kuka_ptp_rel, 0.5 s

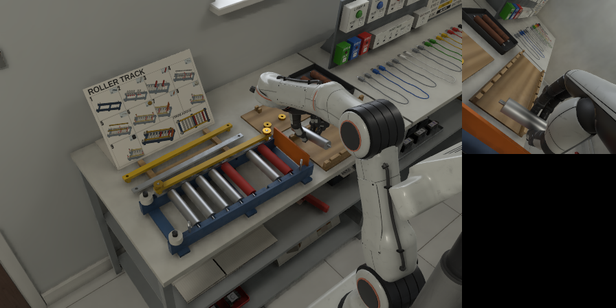R joints 11 23 94 -74 83 72, 589 -277 158, -17 -14 -98, 3 -99 14, 26, tips 21 43 176, 34 90 178, 9 90 177, -15 60 79, -31 59 72. Torso joints 455. Base. Camera -122 564 1106, 58 -42 -70, -59 -81 0

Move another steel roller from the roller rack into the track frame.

PTP_REL {A1 -13.46, A2 6.06, A3 -6.83, A4 -2.54, A5 18.25, A6 -3.79}
GRIP(10.8)
